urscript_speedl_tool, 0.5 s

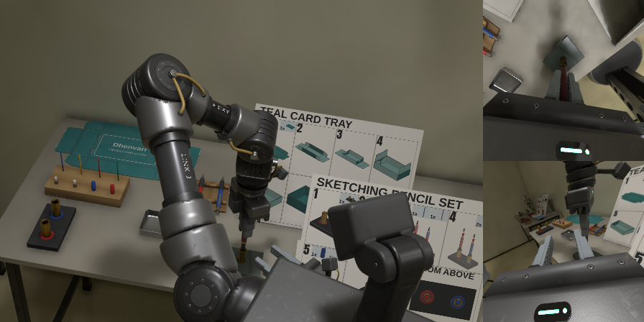R 144 1030 903, -72 0 70, 70 -1 72, 40. L 102 1082 1030, 0 100 -1, 41 0 -91, 13. Base. Camera 1950, 6 65 76, 100 -9 0

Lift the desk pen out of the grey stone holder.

speedl(in_tool([0.000, 0.000, 0.000, 0.00, 0.00, 0.00]), a=5) # right
rq_move(162) # right
speedl(in_tool([-0.005, 0.004, -0.096, 0.00, 0.00, 0.00]), a=5) # left
rq_move(231) # left
set_base([0.000, 0.000, 0.000])
